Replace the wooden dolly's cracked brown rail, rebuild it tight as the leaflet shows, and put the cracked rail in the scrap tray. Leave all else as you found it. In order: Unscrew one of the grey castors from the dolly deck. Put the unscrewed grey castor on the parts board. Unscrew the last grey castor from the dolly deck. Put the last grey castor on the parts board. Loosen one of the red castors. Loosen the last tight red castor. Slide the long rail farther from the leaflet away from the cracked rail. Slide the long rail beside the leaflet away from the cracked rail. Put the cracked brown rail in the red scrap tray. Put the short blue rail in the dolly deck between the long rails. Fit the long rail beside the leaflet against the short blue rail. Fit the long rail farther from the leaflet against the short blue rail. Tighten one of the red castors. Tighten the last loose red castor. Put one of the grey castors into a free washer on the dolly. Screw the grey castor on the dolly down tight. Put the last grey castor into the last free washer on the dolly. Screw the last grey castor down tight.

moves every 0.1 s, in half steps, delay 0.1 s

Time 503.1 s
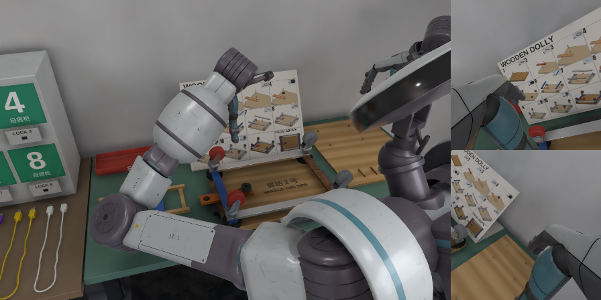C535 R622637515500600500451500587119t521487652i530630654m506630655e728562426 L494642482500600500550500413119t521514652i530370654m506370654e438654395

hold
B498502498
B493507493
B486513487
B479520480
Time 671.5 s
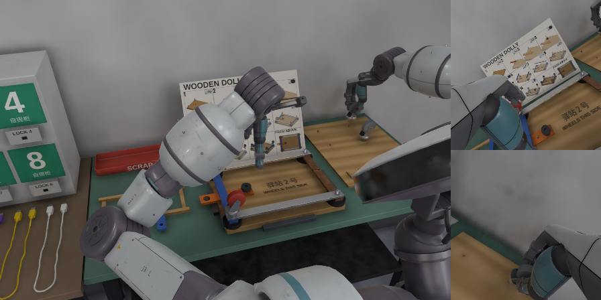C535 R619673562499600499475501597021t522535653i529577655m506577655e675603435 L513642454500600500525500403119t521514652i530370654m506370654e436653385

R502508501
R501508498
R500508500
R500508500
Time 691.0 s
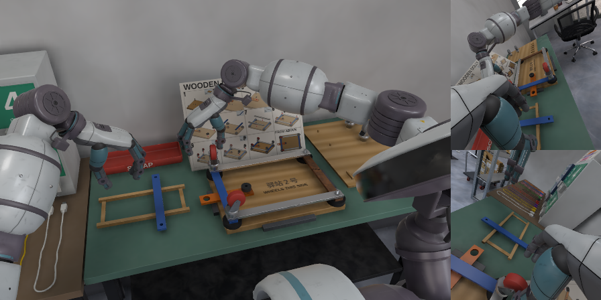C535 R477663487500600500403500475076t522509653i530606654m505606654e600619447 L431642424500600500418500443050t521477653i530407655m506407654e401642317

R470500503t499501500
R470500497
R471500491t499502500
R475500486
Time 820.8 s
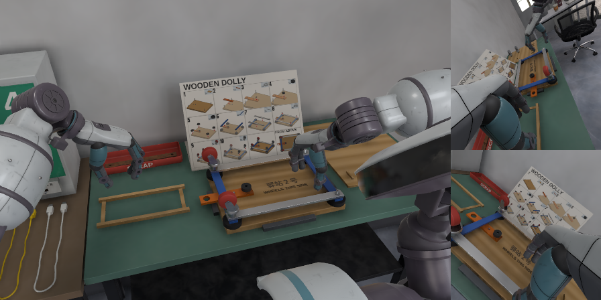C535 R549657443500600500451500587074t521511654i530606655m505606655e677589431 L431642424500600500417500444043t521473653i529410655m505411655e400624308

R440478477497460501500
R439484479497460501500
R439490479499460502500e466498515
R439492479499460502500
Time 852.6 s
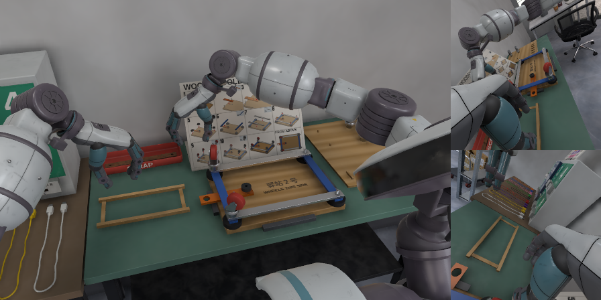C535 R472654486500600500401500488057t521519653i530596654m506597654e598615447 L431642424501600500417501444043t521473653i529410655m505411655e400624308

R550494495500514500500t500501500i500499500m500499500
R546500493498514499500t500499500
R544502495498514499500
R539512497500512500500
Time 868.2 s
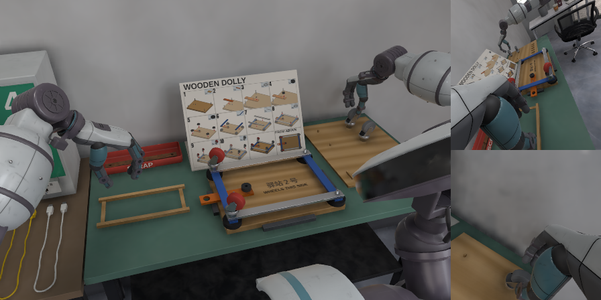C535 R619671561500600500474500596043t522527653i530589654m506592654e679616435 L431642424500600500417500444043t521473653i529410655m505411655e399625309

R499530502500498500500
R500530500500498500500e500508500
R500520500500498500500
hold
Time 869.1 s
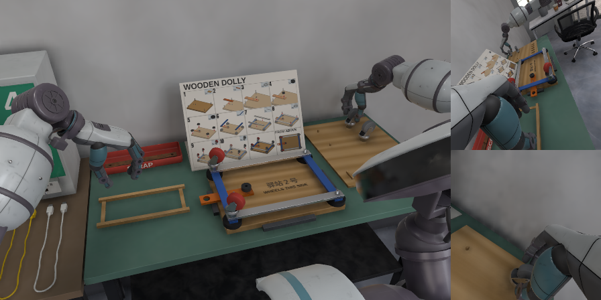C535 R619679562500600500472500596040t522528653i530588655m506589655e678618435 L431642424500600500417500444043t521473653i529410655m505411655e399625309

Rt500504500i500494500m500495500
Rt500504500i500494500m500495500
Rt500504500i500494500m500495500
Rt500504500i500494500m500495500
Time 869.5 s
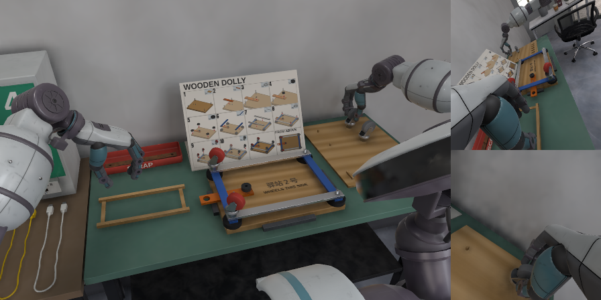C535 R619679562500600500472500596030t522532653i530582655m506583655e678618435 L431642424500600500417500444043t521473653i529410655m505411655e399625309

Rt500504500i500494500m500495500
Rt499500500i500499500m500495500
Rm500495500
Rt500507498i500494498m500499499
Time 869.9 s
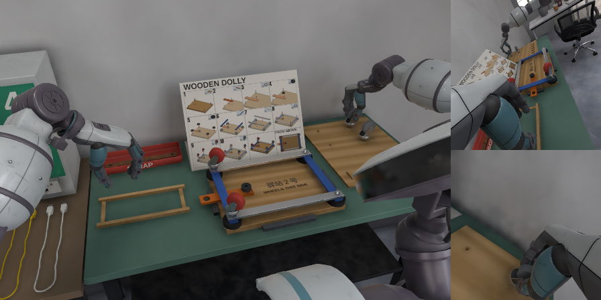C535 R619678562500600500472500596025t521533654i530579655m506578655e678618435 L431642424500600500417500444043t521473653i529410655m505411655e399625309

Rt502519495i500487496m500497498
Rt503529491i500481494m500493496
Rt503529490i499480493m500491496
Rt503528491
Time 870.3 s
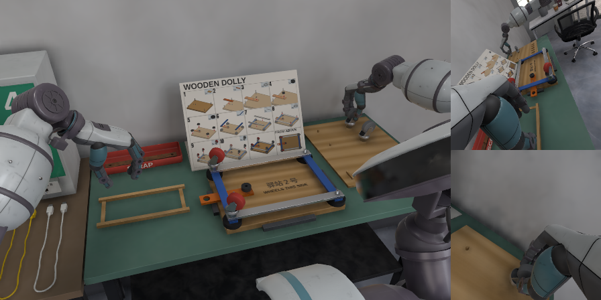C535 R619679562500600500472500596021t522536653i531577655m506578654e678618435 L431642424500600500417500444043t521473653i529410655m505411655e399625309

R502498501
R502496501
R500492500
R498488499
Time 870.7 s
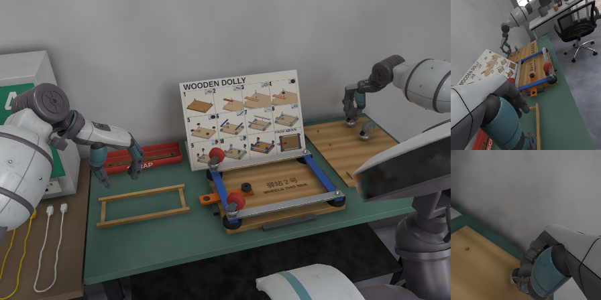C535 R619678562500600500472500596019t522537653i530576655m506578654e678618435 L431642424500600500417500444043t521473653i529410655m505411655e399625309

R500484500
R500484500
R499482502
R497480501
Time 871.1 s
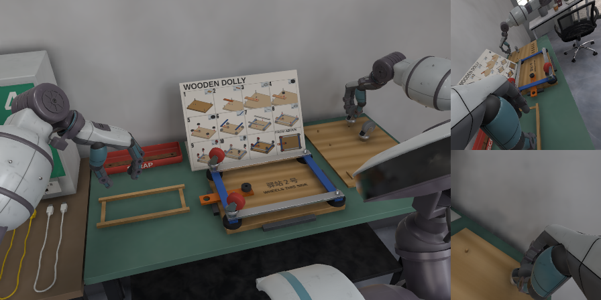C535 R619675562500600500472500596019t522537653i530576655m506578654e678617435 L431642424500600500417500444043t521473653i529410655m505411655e399625309

R500468500500498500500
R500450500
R501432498500494500500e499470497
R495424496500492500500
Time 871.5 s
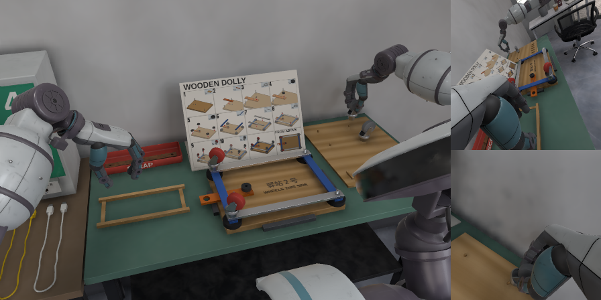C535 R619666562500600500470500595019t522537653i530576655m506578654e678614435 L431642424500600500417500444043t521473653i529410655m505411655e399625309

R493428489500486500500
R489436480500478500500
R489452469500470500500
R483466461500464500500
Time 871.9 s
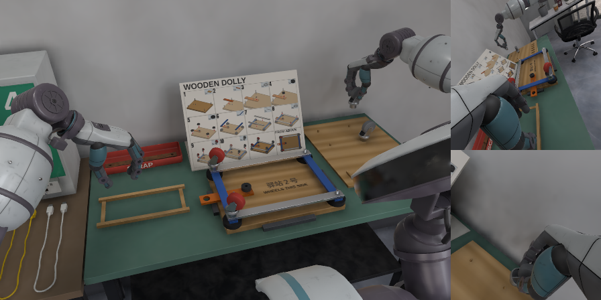C535 R617653558500600501456500590019t522537653i530576655m506578654e679610434 L431642424500600500417500444043t521473653i529410655m505411655e399626309

R478478457498460499500e513500492
R476486455497458501500
R475490452497458501500
R477496453499460502500
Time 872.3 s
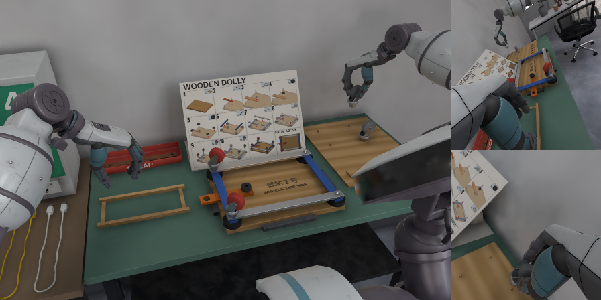C535 R612650550500600500435500576019t522537653i530576655m506578654e682611433 L431642424500600500417500444043t521473653i529410655m505411655e399626309

R476496455497460501500e506506495
R476498457498458499500
R475496459498458499500
R476500461497460501500
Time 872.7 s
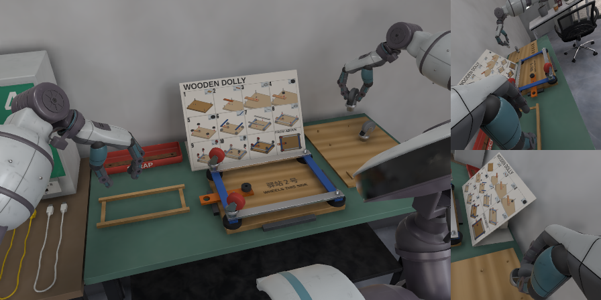C535 R607649540501600501414500551019t522537653i530576655m506578654e683613432 L431642424500600500417500444043t521473653i529410655m505411655e399625309

R476498461497460501500
R475500461498460499500
R473500458498458499500e485502508
R471498459498458499500
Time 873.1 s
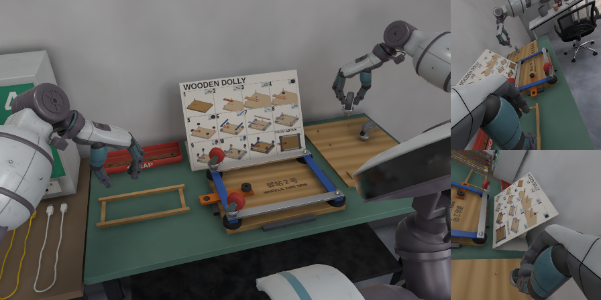C535 R602648532500600501403500525019t522537653i530576655m506578654e681615433 L431642424500600500417500444043t521473653i529410655m505411655e399625309

R473498460497460501500
R472502462497460501500
R473504464498460499500
R471502464498458499500e472500514
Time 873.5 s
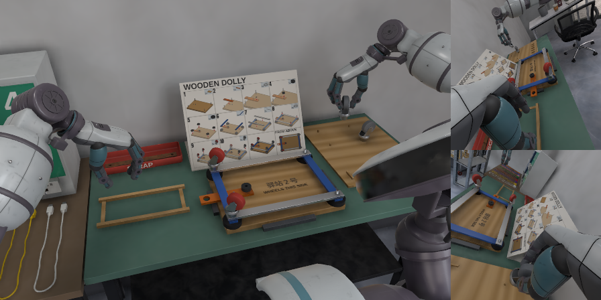C535 R597648525499600501400499500019t522537653i530576655m506578654e679616435 L431642424500600500417500444043t521473653i529410655m505411655e399625309

R470500463498458499500
R470500463498460499500
R466500467498460499500
R466504467498460499500
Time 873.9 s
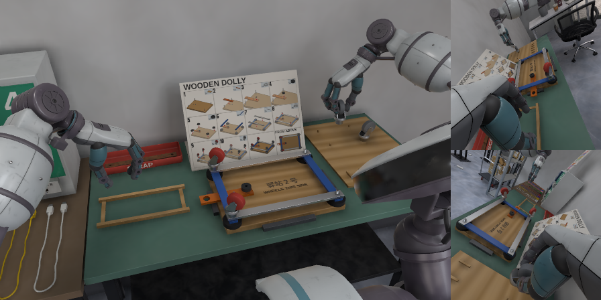C535 R590648517499600501405500468019t522537653i530576655m506578654e672616438 L431642424500600500417500444043t521473653i529410655m505411655e399626309

R465502470498460499500e457496518
R463502472499458497500
R462500475499458497500t502526491m501491496
R462506475499460497500
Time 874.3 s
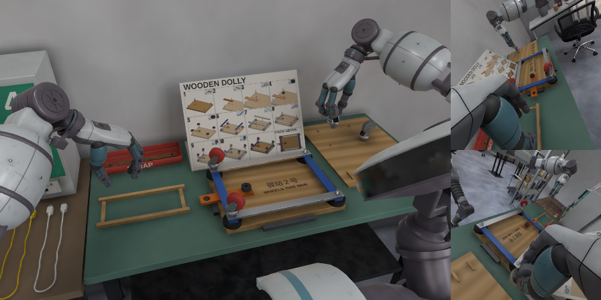C535 R584648512500600500417500445019t522537653i529576655m506578654e666616441 L431641424500600500417500444043t521473653i529410655m505411655e400625309

R460504481498460499500
R459506485498460499500e440496517
R456506486500460500500
R456506486501460498500
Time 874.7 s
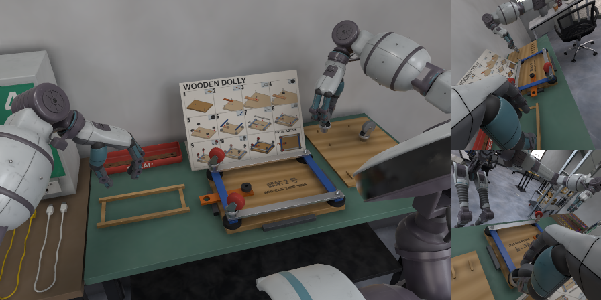C535 R575650508499600500438500421019t521537653i530576655m506578654e652616446 L431642424500600500417500444043t521473653i529410655m505411655e399626309

R454506486501460498500
R454512486499460497500e434492509
R458524487498460499500e439484508
R464536489500460500500e445484508
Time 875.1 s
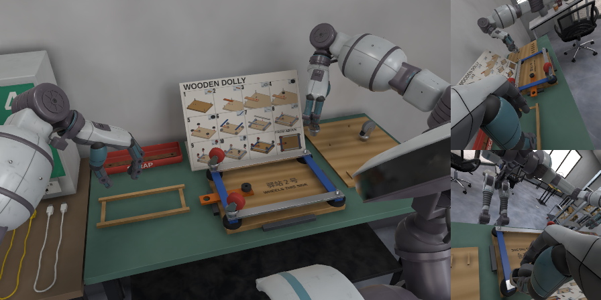C535 R567652505500600500460500408019t521537653i529576655m506578654e642616448 L431642424500600500417500444043t521473653i529410655m505411655e399625309

R475536492501470498500e461490503
R489518496501484498500
R498504499
hold
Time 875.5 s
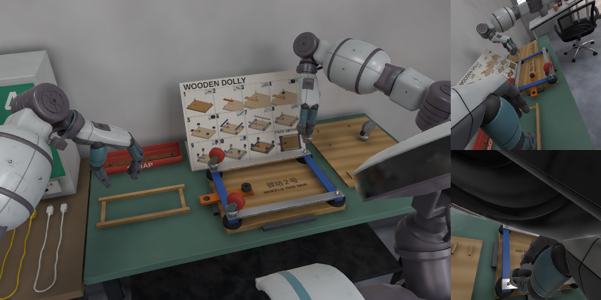C535 R562657504500600499477500403019t521537653i529576655m506578654e633614449 L431642424500600500417500444043t521473653i529410655m505411655e399625309

hold
R500504500
R498510499
R500514500497500501500
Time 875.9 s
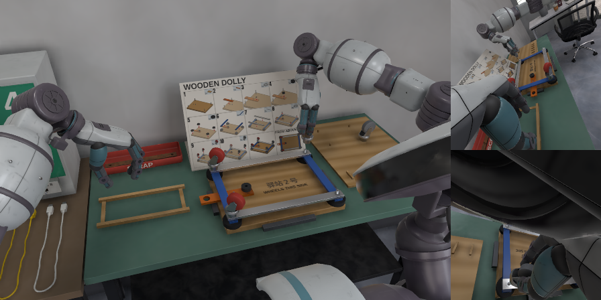C535 R562659504501600499477500403019t521537653i529576655m506578654e633614449 L431642424500600500417500444043t521473653i529410655m505411655e399625309

R499514502
R499514502497500501500
R500514500
R500514500497500501500
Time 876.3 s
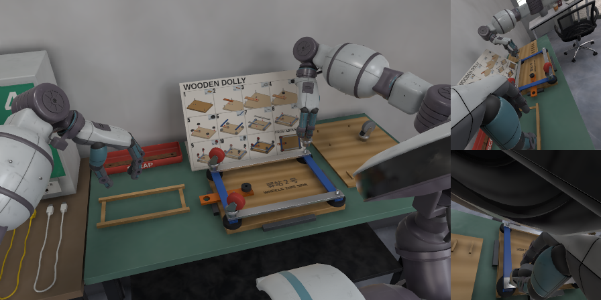C535 R562661504500600498477498403019t521537653i529576655m506578654e633616449 L431642424500600500417500444043t521473653i529410655m505411655e399625309

R500512500
R500508500498500499500
hold
hold
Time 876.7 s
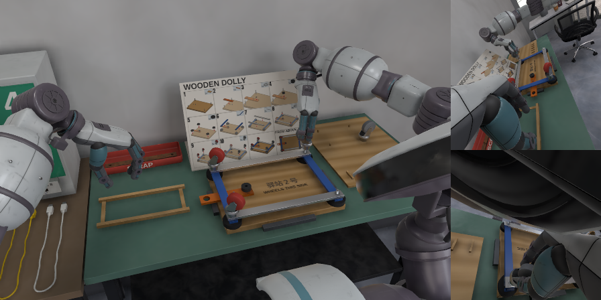C535 R562664504500600496477496403019t521537653i529576655m506578654e632618449 L431642424500600500417500444043t521473653i529410655m505411655e399625309

hold
R500498500497500501500
R500500500495500503500
R498502499
R499502497
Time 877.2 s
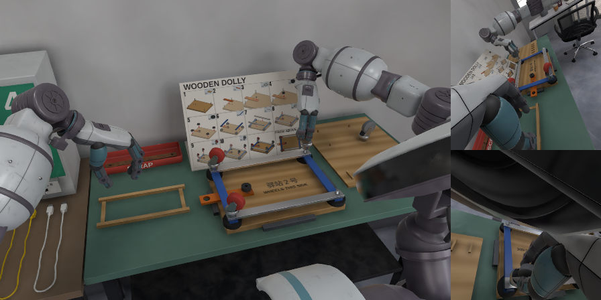C535 R562664504499600494477494403019t521537653i529576655m506578654e632618449 L431642424500600500417500444043t521473653i529410655m505411655e399625309

R499502497
R501504498
R500504500
R499504502
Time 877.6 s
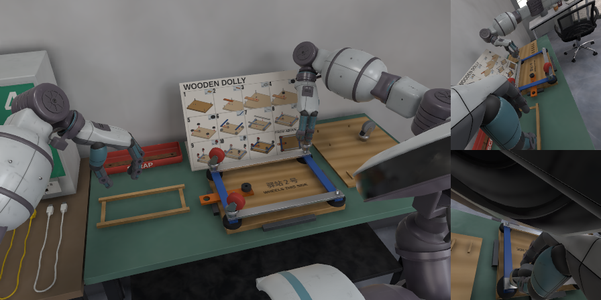C535 R562664504499600494477494403019t521537653i529576655m506578654e632619449 L431642424500600500417500444043t521473653i529410655m505411655e399625309

R499504502
R502506501
R502508501
hold
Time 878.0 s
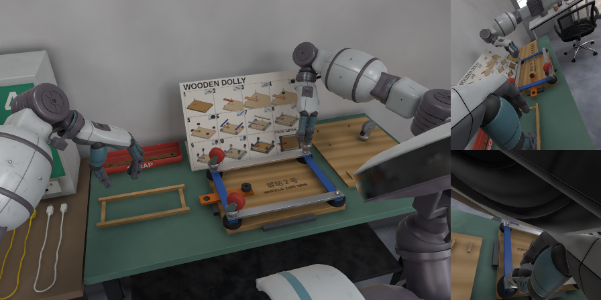C535 R562665504499600494477494403019t521537653i530576655m506578654e632619449 L431642424500600500417500444043t521473653i529410655m505411655e399625309

hold
R499506502
R499502502
Re500494500
R502502501
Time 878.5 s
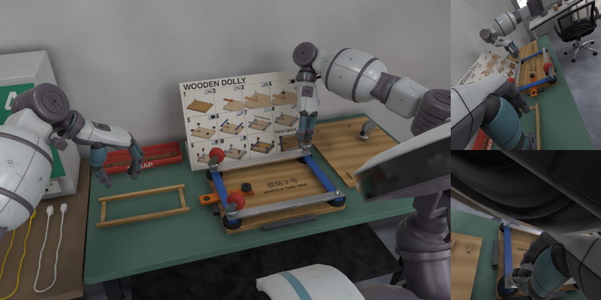C535 R562665504499600494477494403019t521537653i530576655m506578654e632619449 L431642424500600500417500444043t521473653i529410655m505411655e399625309

R502502501
hold
R501504503
hold
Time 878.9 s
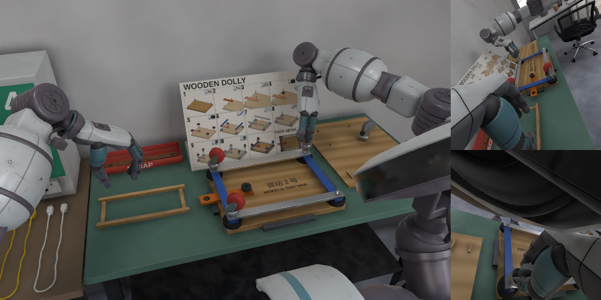C535 R562665504499600494477494403019t521537653i529576655m506578654e632618449 L431642424500600500417500444043t521473653i529410655m505411655e399625309

R501504503
R501506503
R501508503
hold
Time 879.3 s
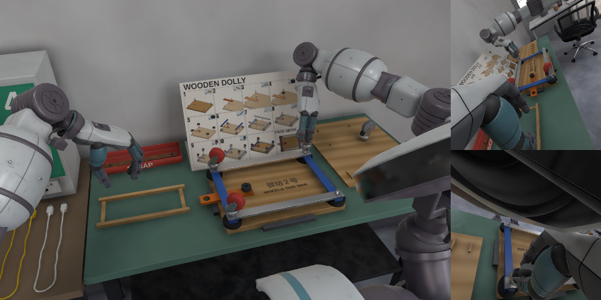C535 R562665504498600494477494403019t521537653i529576655m506578654e632618449 L431642424500600500417500444043t521473653i529410655m505411655e399625309

hold
R499506502
R501504503
hold
R502494501
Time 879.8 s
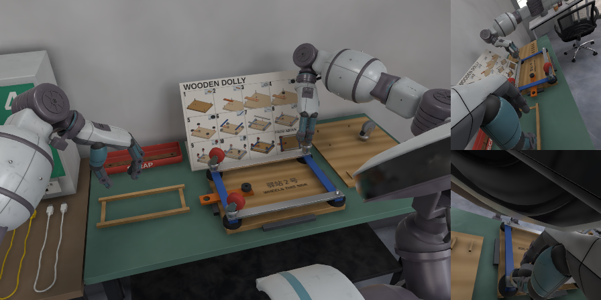C535 R562666505499600494477494403019t521537653i529576655m506578654e632619449 L431642425500600500417500444043t521473653i529410655m505411655e399625309

hold
hold
Rt504526491
hold
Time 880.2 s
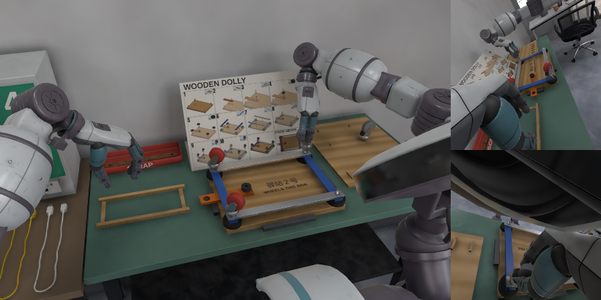C535 R562665505499600494477494403019t521537653i529576655m506578654e632619449 L431642424500600500417500444043t521473653i529410655m505411655e399625309

hold
R497500501
hold
R498500499
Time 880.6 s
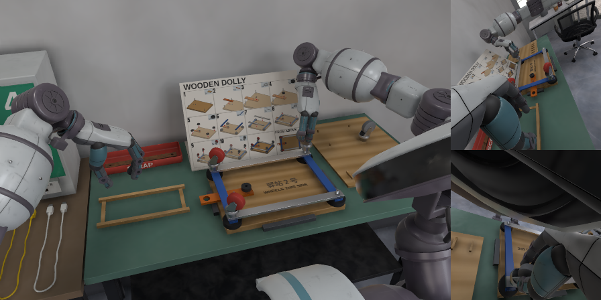C535 R562665505499600494477494403019t522537653i530576655m506578654e631619449 L431642424500600500417500444043t521473653i529410655m505411655e399625309

R499500497
hold
R501500498
hold
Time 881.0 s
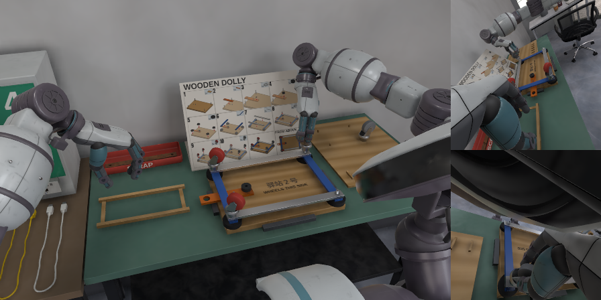C535 R562665504499600494477494403019t522537653i529576655m506578654e631619449 L431642424500600500417500444043t521473653i529410655m505411655e399625309

R503500499
hold
R502498501
R502498501
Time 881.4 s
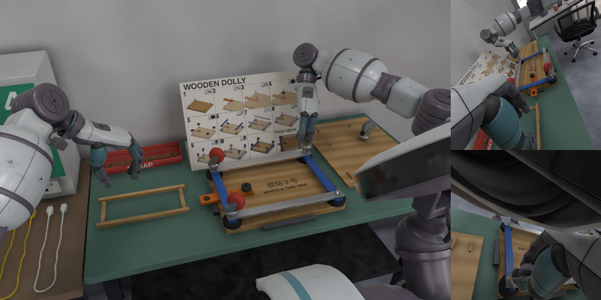C535 R562665504499600494477494403016t522539652i529574654m506577653e632619449 L431642424500600500417500444043t521473653i529410655m505411655e399625309

hold
hold
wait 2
R498500499
hold
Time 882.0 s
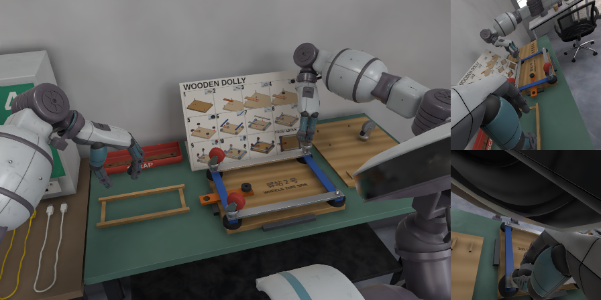C535 R563665504499600494477494403016t522539652i529574654m506577653e632619449 L431642424500600500417500444043t521473653i529410655m505411655e399625309

hold
Rt502524492i500482493m500491497
hold
R500500500
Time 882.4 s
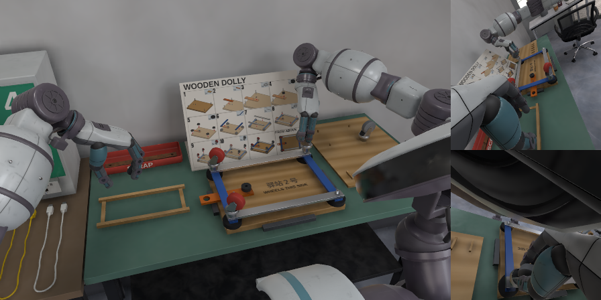C535 R562665504499600494477494403016t522539652i529574654m506577653e632619449 L431642424500600500417500444043t521473653i529410655m505411655e399625309

R500502500
R500506500
R500506500500504500500
R500502500500516500500
